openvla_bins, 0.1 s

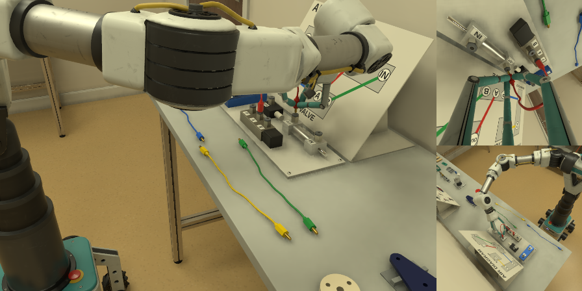R 194 -102 936, -7 39 92, -62 -74 27, 4, tips 0 -4 197, 9 8 199, -9 -1 199. Base. Camera 494, 0 -85 -52

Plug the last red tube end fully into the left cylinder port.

128 130 129 128 128 128 3 128 128 128 128 128 128 128 128 128 128 128 128
